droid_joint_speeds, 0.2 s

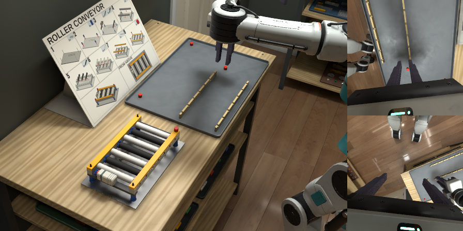R joints 116 4 -92 75 115 -97 72, 440 33 1103, 0 0 -100, 0 100 0, 128. L joints 93 51 -99 95 91 -84 -14, 488 281 897, -1 0 -100, 85 53 0, 25. Torso joints 360. Base. Camera -530 1118 1732, 65 -41 -64, -51 -86 4

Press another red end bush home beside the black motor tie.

[0.00, 0.00, 0.00, 0.00, 0.00, 0.00, 0.00, 0.00, -0.16, -0.59, 0.04, -0.50, -0.04, 0.08, 0.09, 0.80, 0.000, 0.000, 0.000, 0.00]
